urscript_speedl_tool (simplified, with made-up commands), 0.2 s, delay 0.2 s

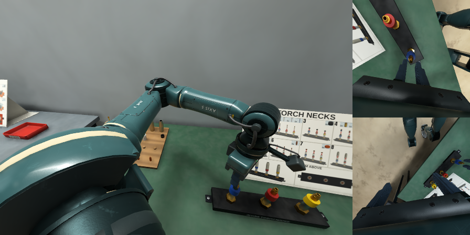R 326 148 -57, 0 100 0, -64 0 77, 110. L 183 348 211, 2 100 -2, -77 0 -64, 22. Base. Head 50 32. Camera 488, 0 53 85, 100 0 0

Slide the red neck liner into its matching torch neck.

right: speedl(in_tool([0.000, 0.000, 0.000, 0.00, 0.00, 0.00]), a=5)
right: rq_move(0)
left: speedl(in_tool([-0.224, 0.039, -0.014, -0.03, -0.03, 0.00]), a=5)
left: rq_move(205)
set_base([0.000, 0.000, 0.00])
set_head([0.00, 0.00])
